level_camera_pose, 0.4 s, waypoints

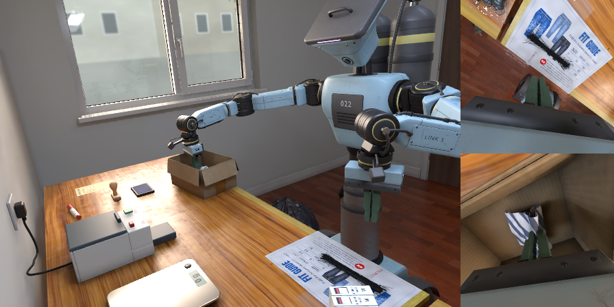R -186 450 1259, 7 100 4, -49 0 87, 6. L 291 371 629, 0 100 0, -83 0 56, 3. Camera 510, -3 30 96, 100 9 0
R453613565507600504451500587006 L573593407500600500417500556003

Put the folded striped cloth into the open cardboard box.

R453615565507600504451500587005 L573593407500600500417500556006
